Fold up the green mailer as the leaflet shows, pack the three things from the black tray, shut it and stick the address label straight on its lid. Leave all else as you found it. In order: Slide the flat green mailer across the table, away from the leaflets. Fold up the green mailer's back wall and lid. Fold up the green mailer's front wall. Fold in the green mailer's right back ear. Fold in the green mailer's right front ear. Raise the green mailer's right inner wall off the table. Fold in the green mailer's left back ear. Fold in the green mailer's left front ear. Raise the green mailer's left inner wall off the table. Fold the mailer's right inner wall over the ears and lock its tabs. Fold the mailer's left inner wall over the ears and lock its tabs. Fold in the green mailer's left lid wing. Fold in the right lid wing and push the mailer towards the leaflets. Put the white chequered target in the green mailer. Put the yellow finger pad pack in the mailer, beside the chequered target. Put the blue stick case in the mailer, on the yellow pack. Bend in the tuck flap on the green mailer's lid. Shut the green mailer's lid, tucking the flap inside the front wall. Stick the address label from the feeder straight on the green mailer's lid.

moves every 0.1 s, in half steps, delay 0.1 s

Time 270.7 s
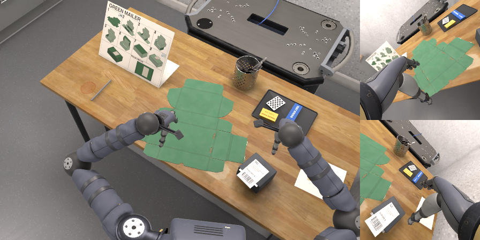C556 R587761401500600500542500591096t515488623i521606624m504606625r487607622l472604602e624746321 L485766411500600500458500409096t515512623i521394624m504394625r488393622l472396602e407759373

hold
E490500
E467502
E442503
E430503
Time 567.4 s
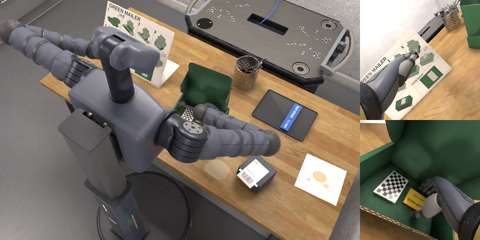C556 R526825465500600500545500589067t515504624i521586626m504586625r487586622l473588609e573753391 L435789522520597516425526439029t555396574i527356597m504347602r482355598l460377586e341707481

hold
R500498500l500502499
R500488500
R500472500l501499500
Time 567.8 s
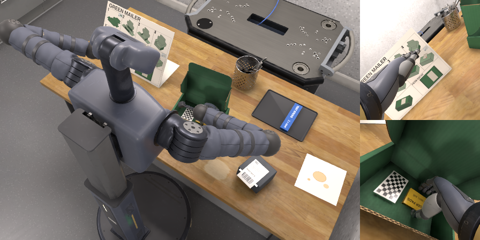C556 R526825465500600500545500589064t515507624i521586626m504586625r487587621l472589609e573753391 L435789522520597516425526439029t555396574i527356597m504347602r482355598l460377586e341707481

R500438500
R498410494e518458502
R490400475e521454495
R478408456e516462491
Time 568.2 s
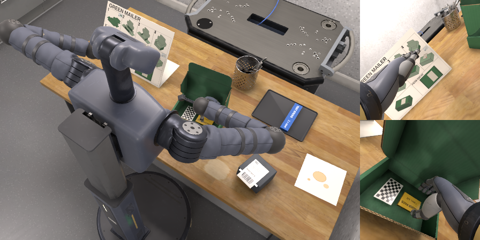C556 R526810464500600501545500589064t515507624i521586626m504586625r487587621l473589609e576747391 L435789522520597516425526439029t555396574i527356597m504347602r482355598l460377586e341707481

R471426442e510476490
R474448437497506500500
R509480447497524500500
R544502461496544501500
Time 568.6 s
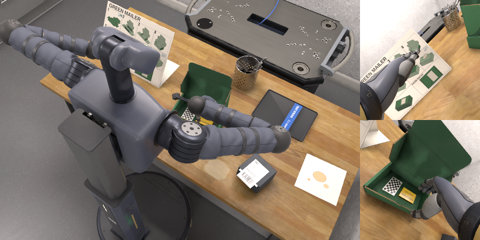C556 R521795452500600500549500587064t515507624i521586626m504586625r487587621l473589609e579742389 L435789522520597516425526439029t555396574i527356597m504347602r482355598l460377586e341707481

R562512470497552502500
R569510475498550501500e505496467
R576506480501548502500e508488460
R584502487504544502500e508484453
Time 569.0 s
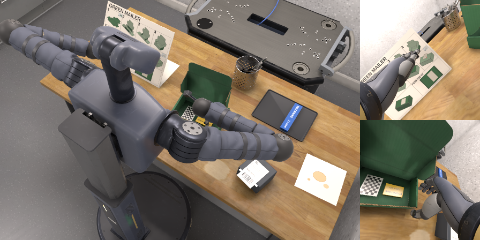C556 R535797446499600499577502564064t515507624i521586626m504586625r487587621l473589609e580743381 L435789522520597516425526439029t555396574i527356597m504347602r482355598l460377586e341707481

R591500496508540501500e509482447
R598498503510538500500e508478450
R603496507511536502500
R606494510513536501500
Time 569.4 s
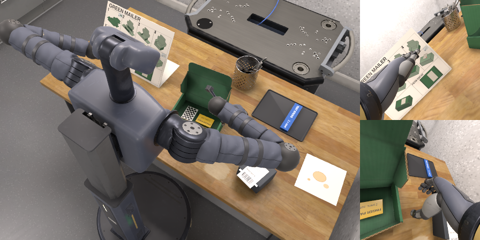C556 R555797446498600506593500537064t515507624i521586626m504586625r487587621l473589609e581738370 L435789522520597516425526439029t555396574i527356597m504347602r482355598l460377586e341707481

R604498514513538501500
R600504519512540499500
R599508528510544497500
R598512533510546497500e500508534
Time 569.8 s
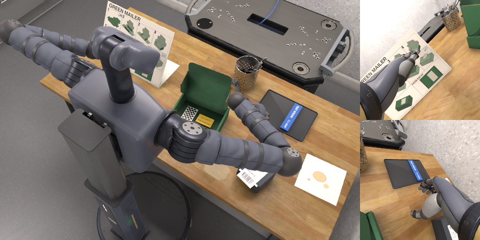C556 R578797450500599515600498509064t515507624i521586626m504586625r487587621l473589609e582736365 L435789522520597516425526439029t555396574i527356597m504347602r482355598l460377586e341707481

R594516536508546497500e499508547
R594518538506544498500
R594520538505542496500
R596522537505540496500
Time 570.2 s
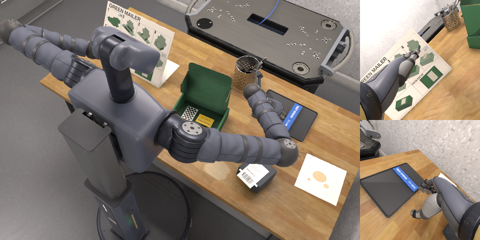C556 R600801458507598519597498475064t515507624i521586626m504586625r487587621l473589609e581739375 L435789522520597516425526439029t555396574i527356597m504347602r482355598l460377586e341707481

R596522534503536498500
R596522534502532496500
R592522535502530496500e478506582
R584522531502526496500
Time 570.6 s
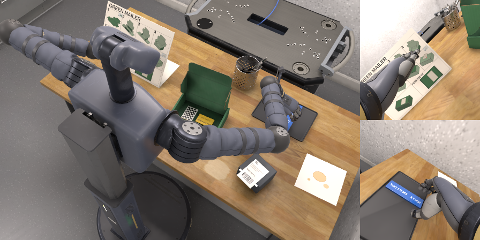C556 R621806465513597519586498450064t515507624i521586626m504586625r487587621l473589609e578743389 L435789522520597516425526439029t555396574i527356597m504347602r482355598l460377586e341707481

R553512519500516497500
R517502507500506497500
R501498502
hold
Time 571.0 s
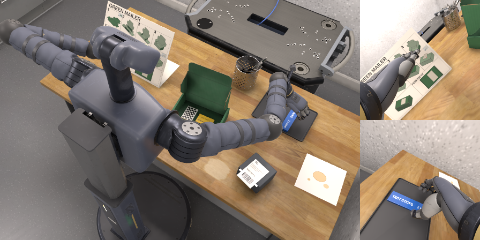C556 R630808469517597518581497441064t515507624i521586626m504586625r487587621l473589609e574743402 L435789523520597516425526439029t555396574i527356597m504347602r482355598l460377586e341707481

R500504500t500504500i500497500m500497500r500496500l500496500
R501526502t500503500i500499500m500499500
R503548500500502500500t500509500i500496500m500498500
R502558499t500501500i500499500
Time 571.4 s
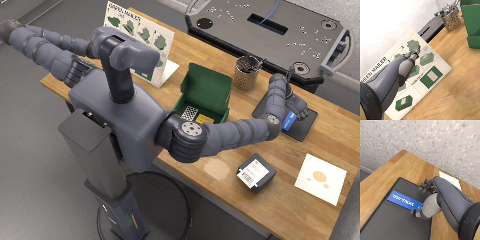C556 R631812469517597518581497441060t515510624i521584626m504585625r487584621l473585609e573744402 L435789522520597516425526439029t555396574i527356597m504347602r482355598l460377586e341707481

R503554500500502500500t500507500i500496500m500497500
R500550500t500498500i500499500m500498500
R500542500m500499500
R500526500i500501500
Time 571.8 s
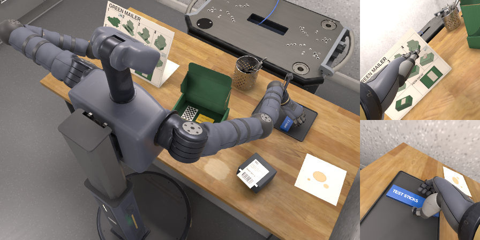C556 R631824469517597517580497440053t515514624i521581626m504582625r487583621l473585609e568750407 L435789522520597516425526439029t555396574i527356597m504347602r482355598l460377586e341707481

R500508500
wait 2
Rt500503500i500497500m500497500r500497500l500496500
Rt500505500i500495500m500495500r500495500l500495500
Rt500505500i500495500r500495500l500495500
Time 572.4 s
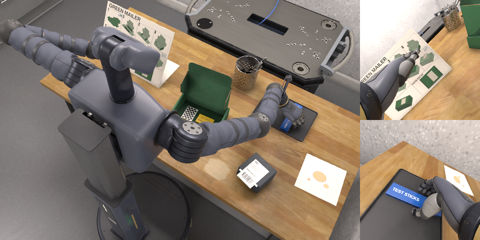C556 R631826469517597517580496440055t515512624i521581626m504582625r487583621l473584609e567751409 L435789522520597516425526439029t555396574i527356597m504347602r482355598l460377586e341707481

Rt500504500i500495500m500495500r500495500l500495500
Rt500504500i500494500m500495500r500495500l500495500
Rt500499500i500494500m500495500r500495500l500495500
Ri500494500m500495500r500495500l500495500
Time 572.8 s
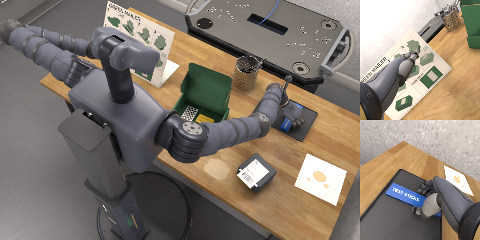C556 R631826468517597517580496440045t515517625i521574626m504579625r487576621l473577609e567751409 L435789522520597516425526439029t555396574i527356597m504347602r482355598l460377586e341707481

Ri500494500m500495500r500495500l500495500
Ri500494500m500495500r500495500l500495500
Ri500499500m500494500r500496500l500495500
Rr500496500l500495500
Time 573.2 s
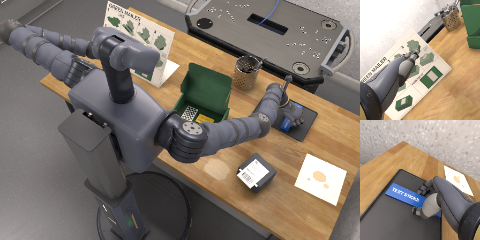C556 R631826468517597517580496440042t515515625i521568626m504576626r487570621l473570609e567751409 L435789522520597516425526439029t555396574i527356597m504347602r482355598l460377586e341707481

Rm500494500r501500500l500495500
Rm500494500r500501500l500501500
Rm500493500
Rm500493499
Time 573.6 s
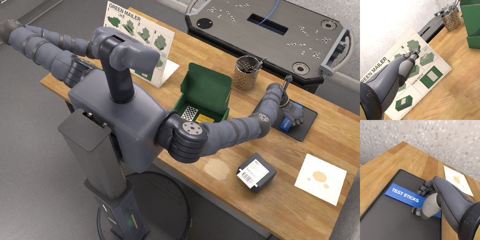C556 R631826468517597517580496440042t515514625i521568626m504573626r488569621l472566609e567751409 L435789522520597516425526439029t555396574i527356597m504347602r482355598l460377586e341707481

Rm500492499
Rm500493499
Rm500494500
Rm500496499
Rt500509499i500496499m500497498r500499500
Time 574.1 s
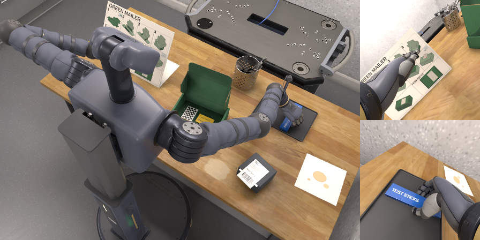C556 R631825468517597517580496440039t515514625i521568626m504567626r487569622l473568609e567751409 L435789522520597516425526439029t555396574i527356597m504347602r482355598l460377586e341707481

Rt501515498i500492498m500496498
Rt501519497i500491498m500494498r500498500l500499500
Ri500491498
Ri500490498m500493498r500497499
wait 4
R498502501
R498492501
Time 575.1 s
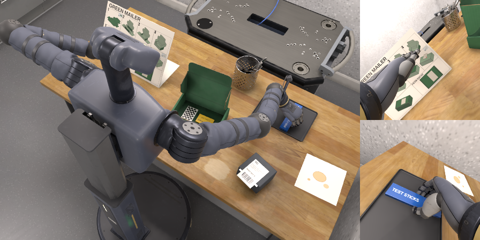C556 R631826468517597517580496440035t515517624i521567626m504567626r487568621l473568609e567751409 L435789522520597516425526439029t555396574i527356597m504347602r482355598l460377586e341707481

R498480501
R503456500t501513498i499493498m500495499r500499500
R502438499e526466479
R500430500t501515498
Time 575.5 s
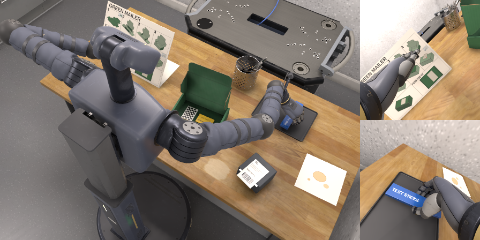C556 R631819469517597517580497440036t515516624i521567626m504567626r487568621l473568609e569750407 L435789523520597516425526439029t555396574i527356597m504347602r482355598l460377586e341707481

R500434500t500517497i500491497m500494498
R500458500t500518497i500490497
Rr501498500l500499500
hold
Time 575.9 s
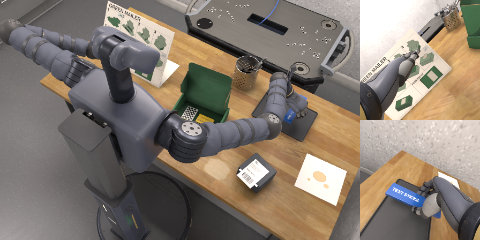C556 R631808469517597517580497440035t515517624i521566625m504567626r487568621l473568609e574743403 L435789522520597516425526439029t555396574i527356597m504347602r482355598l460377586e341707481

R500498500
R496496498500498500500
R479486488500484500500
R460476475500468500500
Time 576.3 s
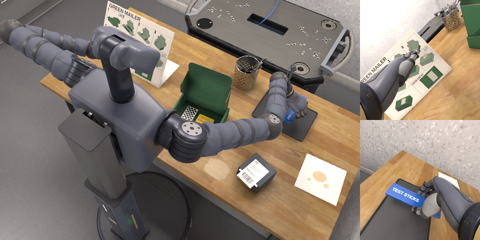C556 R630808469517597518581497442035t515517624i521566625m504567626r488567622l473567609e574743402 L435789523520597516425526439029t555396574i527356597m504347602r482355598l460377586e341707481

R446470462500458500500
R437470454500450500500
R434474449500446500500
R431478446501446502500e513466387
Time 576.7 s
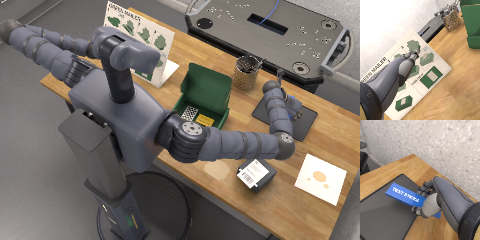C556 R618802460511597522596496471035t515517624i521566625m504567626r488567622l473567609e580740381 L435789522520597516425526439029t555396574i527356597m504347602r482355598l460377586e341707481

R435482443500446503500e505462390
R435486441500446503500e496464392
R434492439501446502500e488466398
R431492441500446500500e482466407
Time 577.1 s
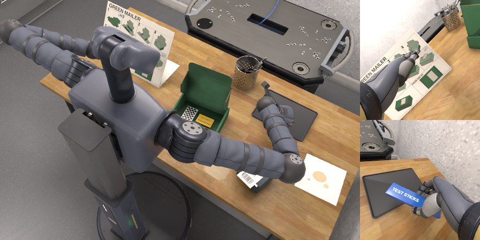C556 R604799448501597524599496511035t515517624i521566625m504567626r488567622l473567609e581733358 L435789522520597516425526439029t555396574i527356597m504347602r482355598l460377586e341707481

R427492449500446500500e479466416
R421494456500444503500e477464428
R416496462500446503500
R413496469501446502500
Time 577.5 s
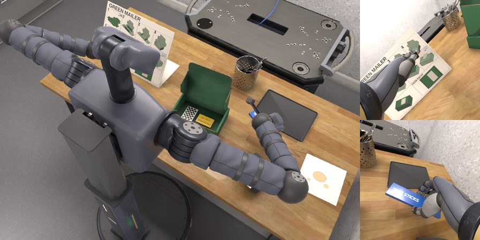C556 R587797437491597522587497549035t515517624i521566625m504567626r488567622l473567609e577726340 L435789522520597516425526439029t555396574i527356597m504347602r482355598l460377586e341707481

R411500475500450500500
R409500487500454500500
R407500500501460502500
R406500513500468503500
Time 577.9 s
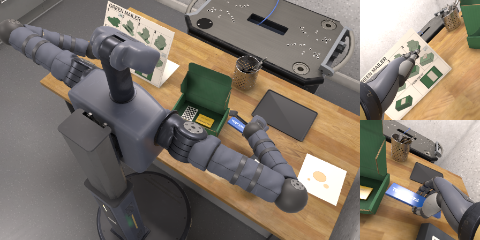C556 R567797433484597518564496577035t515517624i521566625m504567626r488567622l473567609e574722332 L435789522520597516425526439029t555396574i527356597m504347602r482355598l460377586e341707481

R405500526498474501500
R405502536500480500500
R405502543501486502500e521546574
R407500549501492502500e521550591
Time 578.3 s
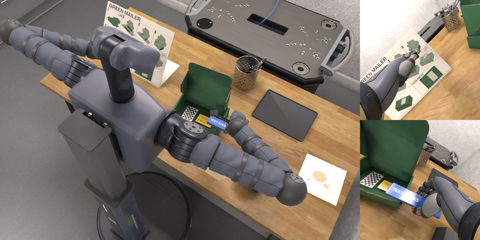C556 R546798439481597515549496587035t515517624i521566625m504567626r488567622l473567609e577727338 L435789522520597516425526439029t555396574i527356597m504347602r482355598l460377586e341707481

R411498554500494500500
R414494559
R421488564
R431482572
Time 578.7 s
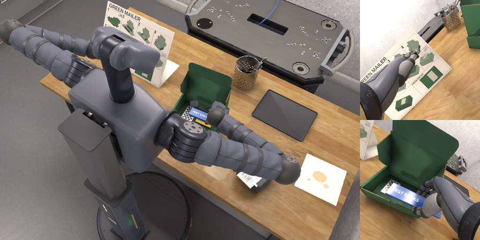C556 R527797451480597514545496589035t515517624i521566625m504567626r488567622l473567609e580739360 L435789522520597516425526439029t555396574i527356597m504347602r482355598l460377586e341707481

R447482560
R473490531
hold
hold
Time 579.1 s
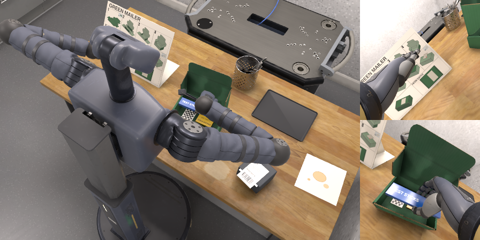C556 R518795462480597514546497589035t515517624i521566625m504567626r488567622l473567609e578747379 L435789523520597516425526439029t555396574i527356597m504347602r482355598l460377586e341707481

hold
R500498500
R500502503e501494504
R508526514e497502507
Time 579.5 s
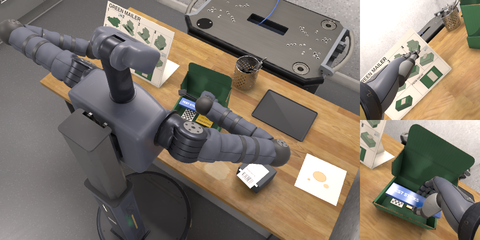C556 R518795461480597514546497589035t515517624i521566625m504567626r488567622l473567609e578747379 L435789522520597516425526439029t555396574i527356597m504347602r482355598l460377586e341707481

R518554529
R518568529
R514572522
R508570514
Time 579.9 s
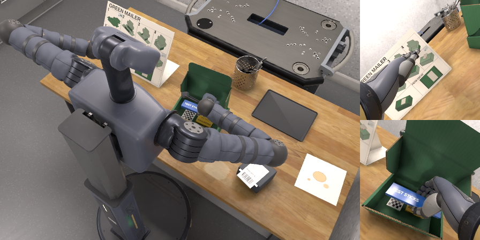C556 R521807467480597514545497589035t515517624i521566625m504567626r488567622l473567609e577750380 L435789522520597516425526439029t555396574i527356597m504347602r482355598l460377586e341707481

R503564508e487524502
R502554503e490518503
R503544500
R500524500t500518497i500491498m501494498r499498499
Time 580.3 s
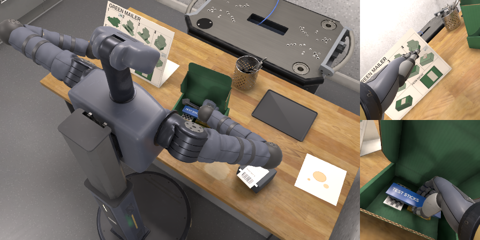C556 R522820468480597514545497589035t515517624i521566625m504567626r488567622l473567609e574756380 L435789522520597516425526439029t555396574i527356597m504347602r482355598l460377586e341707481

hold
R499502498
hold
Rt500515498i499493498m500496499r500499500
R500502500t500506499i500497499m500498499
R500502503t500499500i500501500m500501500r500501500l500501500
R499502506t500498500i500502500m500502500r500502500l500502500
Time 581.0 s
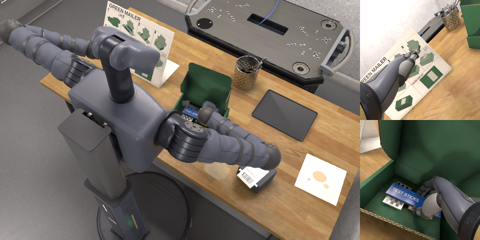C556 R522822468480597514546496589036t515516624i521567625m505567626r487567621l473567609e573757380 L435789522520597516425526439029t555396574i527356597m504347602r482355598l460377586e341707481

R499500506t500497500i500503500m500503500r500504500l500504500
R501490504t500497500i500504500m500504500r500505500l500505500
R501476502t501492500i500513500m500513500r500512500l500515500
R500442500t500494500
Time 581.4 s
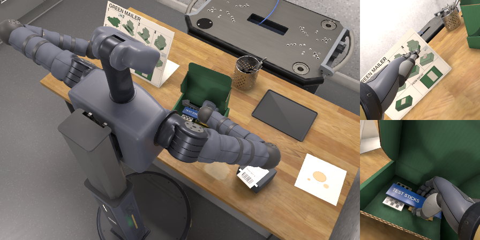C556 R522821469480597514545497589043t515512624i521570625m505570626r487571621l473571609e573757381 L435789522520597516425526439029t555396574i527356597m504347602r482355598l460377586e341707481

R500412497t500498500e519460506
R492404481t500504500e521456502
R484410467t500505500r501501500e517464493 L502500499498502501500
R490422475499500498500e513470498 L514502485494512509500
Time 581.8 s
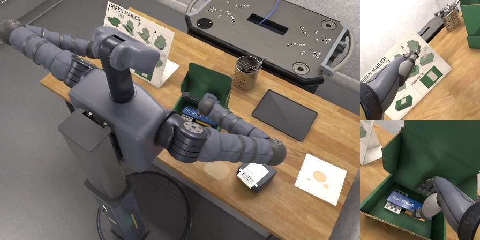C556 R521805468480597514546496589058t515508624i521581625m505582626r487581621l473584609e577750381 L435789522520597516425526439029t555396574i527356597m504347602r482355598l460377586e341707481

R501432492500502497500e512468506 L529502469490522517500
R510434503502500496500 L541506458488530524500
R512430506503500493500 L545506453485534528500
R512428506501500492500 L546506447487536529500
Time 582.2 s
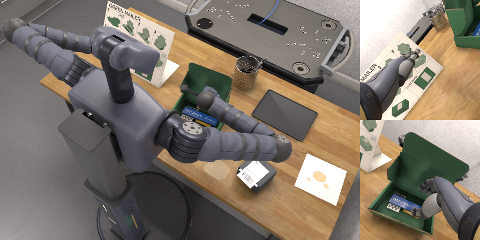C556 R521789465482597515546494589055t515512624i521581625m505582626r488582621l473584609e579743381 L440790517511599508415513450029t555396574i527356597m504347602r482355598l460377586e344710486

R511426505503500490500 L545506446488538531500
R510426507505502489500e508458521 L546508445489538533500
R513426511505502489500 L548508446492536533500
R516430516505502487500 L549508448495536533500
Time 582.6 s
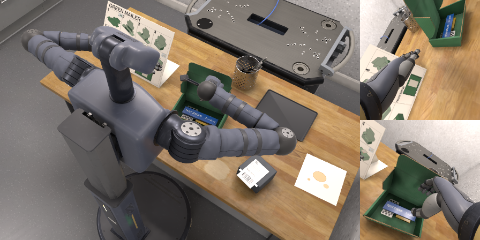C556 R524773466489598518546489588055t515512624i521581625m505582626r488582621l473584609e581735385 L449792504488599498404488475029t555396574i527356597m504347602r482355598l460377586e352732494

R517436517506502484500 L548508446496536532500
R518446524506500484500 L546508445499536533500
R518454529507500483500 L546508445502536533500
R523464535509502481500 L546508445503536532500
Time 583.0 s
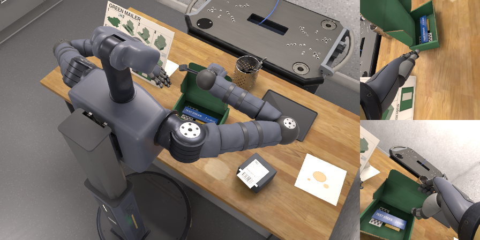C556 R528759470500598522545480587055t515512624i521581625m505582626r488582621l473584609e581728390 L459793493464593501407464502029t555396574i527356597m504347602r482355598l460377586e376752504

R523476542509502481500 L545508443505536534500
R518488536505502487500e495486523 L535506455504528526500
L518502480503514510500e549500507
R501498502500500497500
